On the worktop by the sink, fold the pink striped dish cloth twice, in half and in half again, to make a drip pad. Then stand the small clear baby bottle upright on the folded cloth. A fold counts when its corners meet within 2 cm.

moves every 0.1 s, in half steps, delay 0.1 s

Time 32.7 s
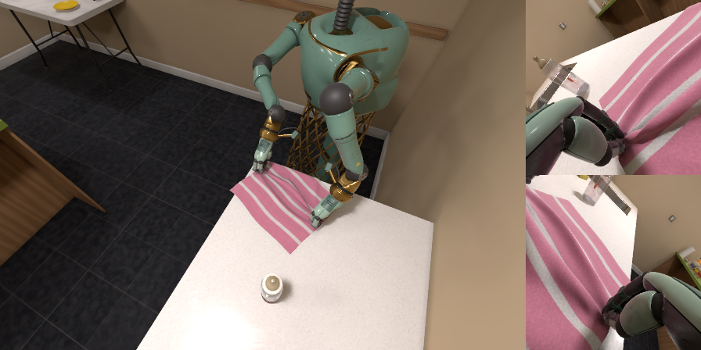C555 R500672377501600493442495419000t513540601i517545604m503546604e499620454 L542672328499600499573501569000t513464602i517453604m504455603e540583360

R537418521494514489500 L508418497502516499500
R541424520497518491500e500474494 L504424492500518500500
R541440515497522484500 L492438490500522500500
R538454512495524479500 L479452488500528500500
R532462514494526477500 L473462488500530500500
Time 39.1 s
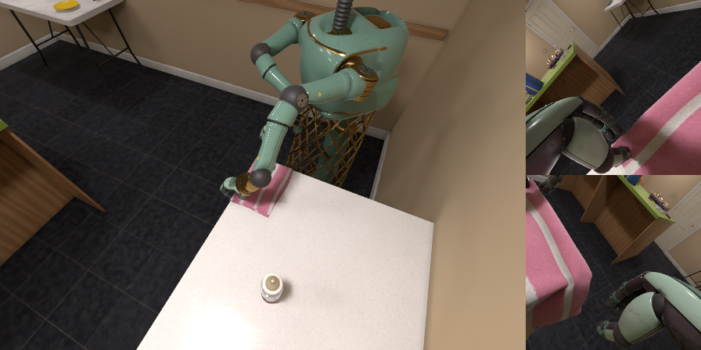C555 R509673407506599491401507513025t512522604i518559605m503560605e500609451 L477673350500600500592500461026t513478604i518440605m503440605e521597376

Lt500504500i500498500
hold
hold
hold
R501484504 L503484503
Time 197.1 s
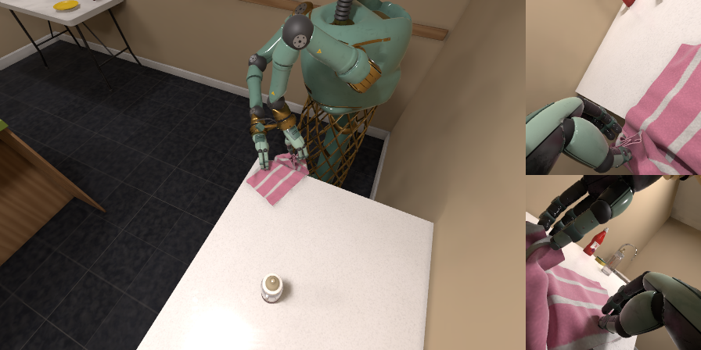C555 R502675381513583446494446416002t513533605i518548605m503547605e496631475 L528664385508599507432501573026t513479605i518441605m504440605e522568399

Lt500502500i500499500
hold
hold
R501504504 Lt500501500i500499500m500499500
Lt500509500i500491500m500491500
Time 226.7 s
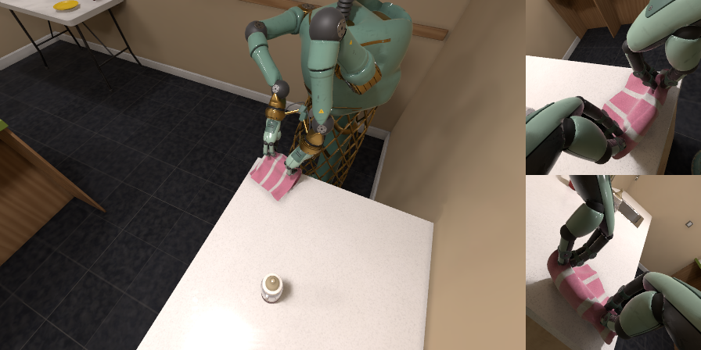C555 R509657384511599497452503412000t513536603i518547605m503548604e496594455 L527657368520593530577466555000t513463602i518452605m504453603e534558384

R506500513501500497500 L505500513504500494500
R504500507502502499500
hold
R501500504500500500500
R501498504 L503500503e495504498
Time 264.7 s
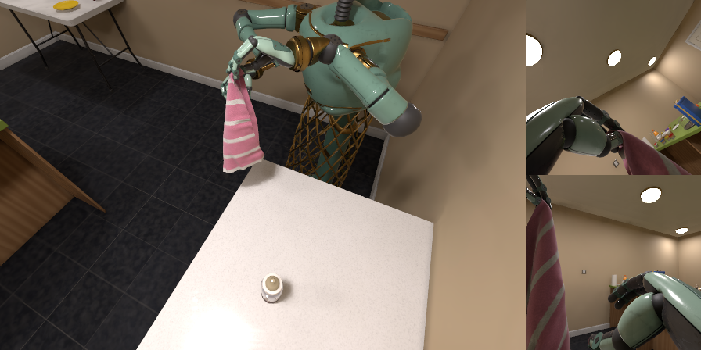C555 R481618404491550414415451480046t513510605i518569605m503569605e483602497 L486570361422557473553582519000t517456602i519450607m504462602e574588347

hold
hold
hold
hold
hold
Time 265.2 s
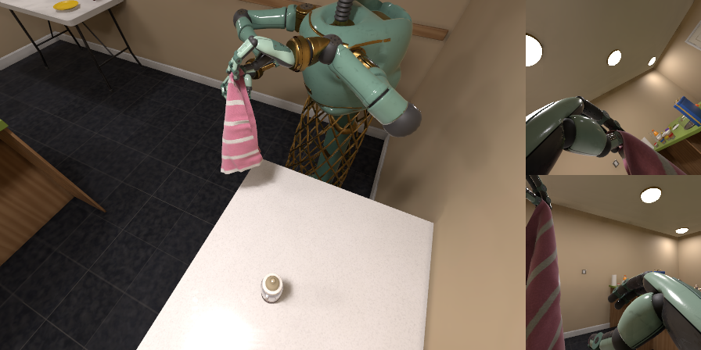C555 R481618404491550414415451480046t513510605i518569605m503569605e483602497 L486570361422557473553582519000t517456602i519450607m504462602e574588347

hold
hold
hold
hold
hold
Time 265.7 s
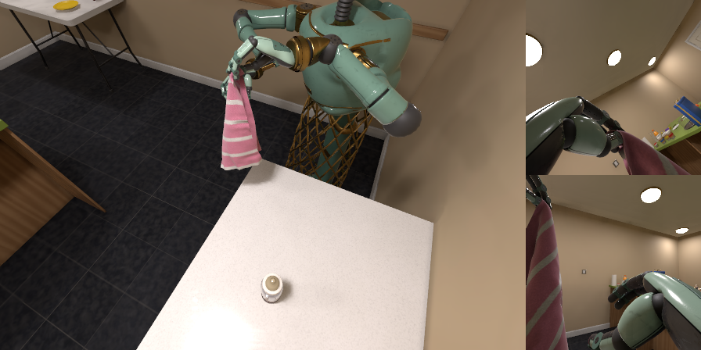C555 R481618404491550414415451480046t513510605i518569605m503569605e483602497 L486570361422557473553582519000t517456602i519450607m504462602e574588347

hold
hold
hold
hold
hold
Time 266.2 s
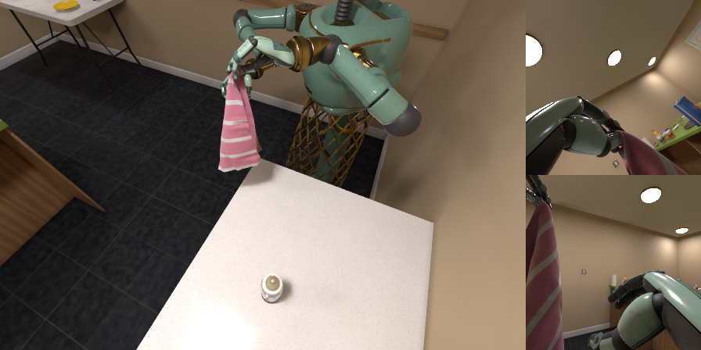C555 R481618404491550414415451480046t513510605i518569605m503569605e483602497 L486570361422557473553582519000t517456602i519450607m504462602e574588347

hold
hold
hold
hold
hold
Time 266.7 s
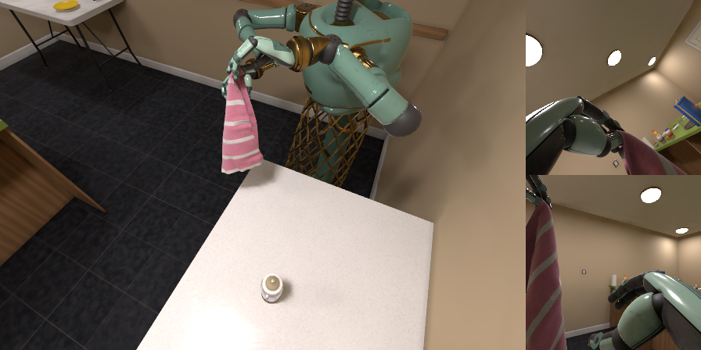C555 R481618404491550414415451480046t513510605i518569605m503569605e483602497 L486570361422557473553582519000t517456602i519450607m504462602e574588347

hold
hold
hold
hold
hold
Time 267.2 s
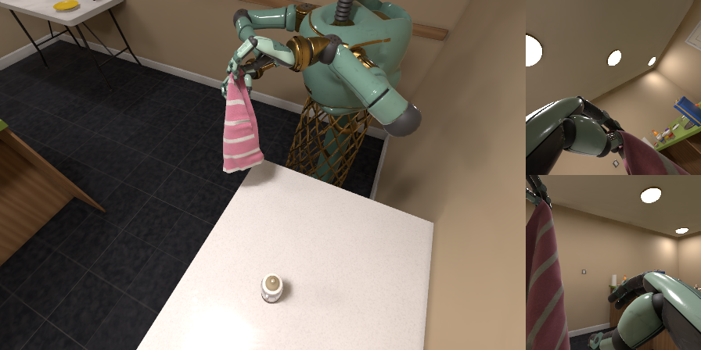C555 R481618404491550414415451480046t513510605i518569605m503569605e483602497 L486570361422557473553582519000t517456602i519450607m504462602e574588347

hold
hold
hold
hold
hold
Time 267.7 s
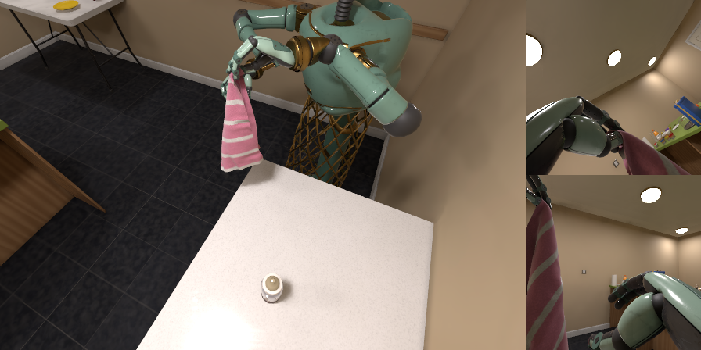C555 R481618404491550414415451480046t513510605i518569605m503569605e483602497 L486570361422557473553582519000t517456602i519450607m504462602e574588347

hold
hold
hold
hold
hold
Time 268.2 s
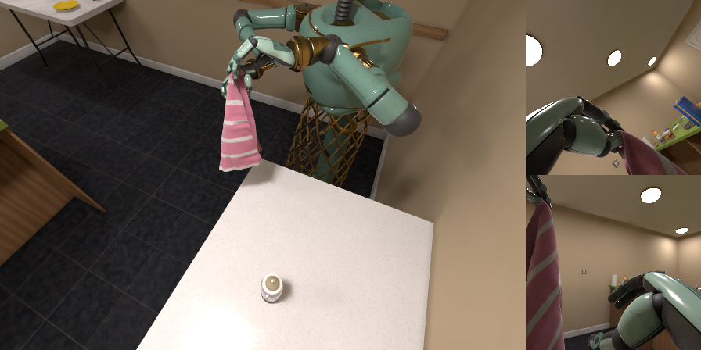C555 R481618404491550414415451480046t513510605i518569605m503569605e483602497 L486570361422557473553582519000t517456602i519450607m504462602e574588347

hold
hold
hold
hold
hold
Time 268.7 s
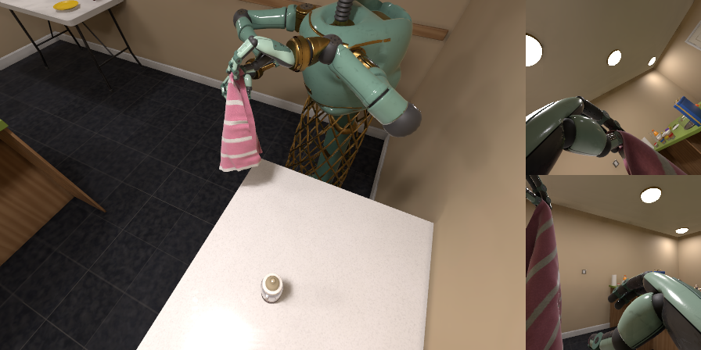C555 R481618404491550414415451480046t513510605i518569605m503569605e483602497 L486570361422557473553582519000t517456602i519450607m504462602e574588347

hold
hold
hold
hold
hold
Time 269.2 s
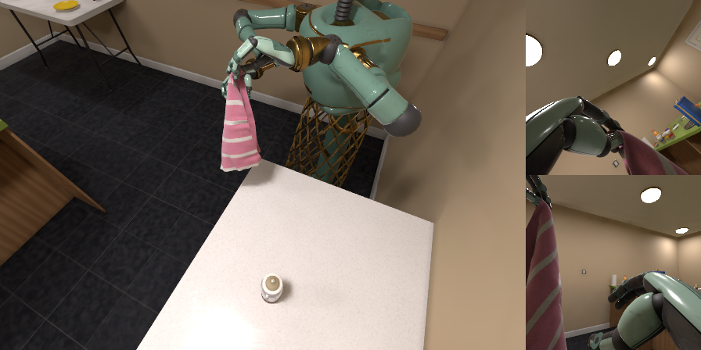C555 R481618404491550414415451480046t513510605i518569605m503569605e483602497 L486570361422557473553582519000t517456602i519450607m504462602e574588347

hold
hold
hold
hold
hold
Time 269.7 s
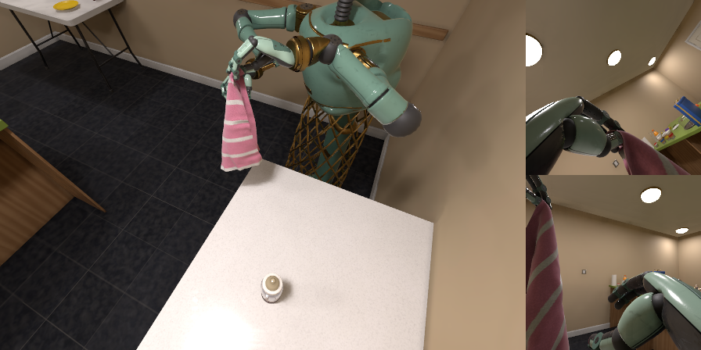C555 R481618404491550414415451480046t513510605i518569605m503569605e483602497 L486570361422557473553582519000t517456602i519450607m504462602e574588347

hold
hold
hold
hold
hold
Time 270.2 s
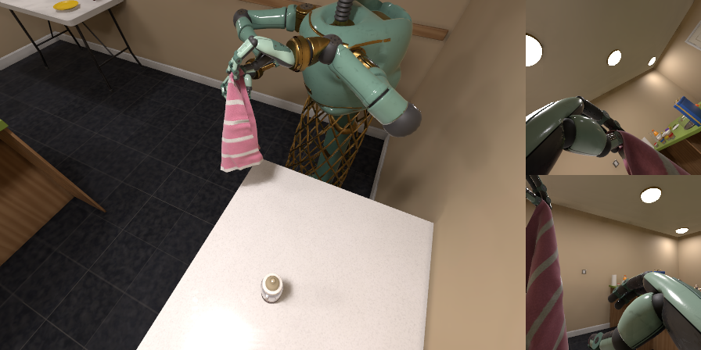C555 R481618404491550414415451480046t513510605i518569605m503569605e483602497 L486570361422557473553582519000t517456602i519450607m504462602e574588347

hold
hold
hold
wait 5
R506508504495502498500 L501498504491500492500
R510516505490502495500 L501498504483500487500
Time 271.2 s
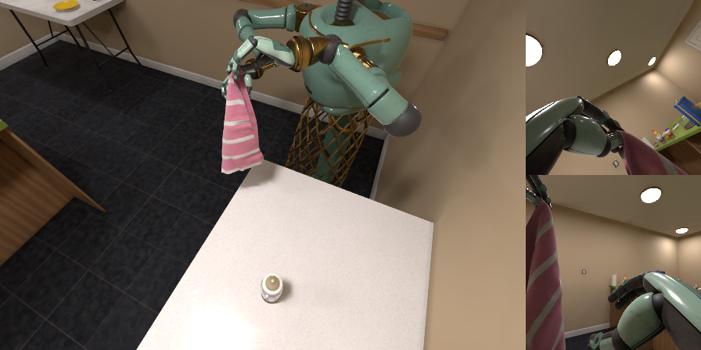C555 R481619404491549413415451481046t513510605i518569605m503569605e483603497 L486570361423558472555582517000t517456602i519450607m504462602e574587347

R513522508487502494500 L503498503477500482500
R514524510485504493500 L504498505473500477500
R514526510484504491500 L502498506471500476500
R515528507484504491500 L502498506469500477500i498519492
R515528507485504493500 L502498506471500476500
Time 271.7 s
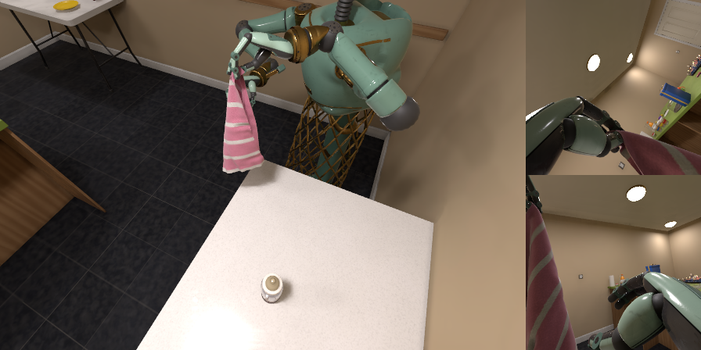C555 R484624405492538408411455489046t513510605i518569605m503569605e484611497 L487570361434563458569572500000t517456601i519450607m504462602e572584348

R517528507485502493500 L502500506471500476500
R517528507484502491500 L504500505471500478500t497488494i491515494m500501500
R516528509484504491500 L504500505471500478500
R516526509484504491500 L502498506471500478500e477486506
R515524507485504493500 L502500506471500478500i496517493
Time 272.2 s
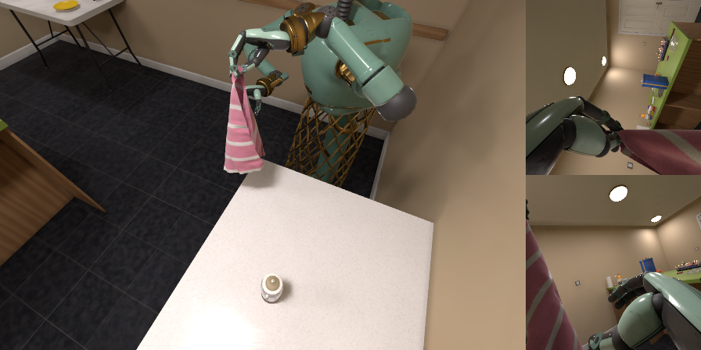C555 R488632406491525404408462499046t513510605i518569605m503569605e487622496 L487570361448562441583553482000t514455601i519452607m503460603e568579350

R511522507487502494500e516530499 L501500504476500481500
R508516506492502494500e513524502 L501500504483500487500
R506508504e506512500 L501500504491500492500
Re501502497 L501500504
Li502520492
